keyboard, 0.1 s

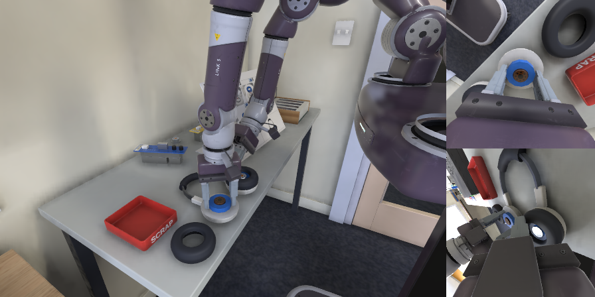R 16 348 563, -44 69 -58, 42 72 55, 0. L -13 372 456, 0 100 0, -99 0 -15, 55. Base. Camera 412, -1 45 89, 100 1 0

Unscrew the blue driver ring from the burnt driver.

L> q12 x10
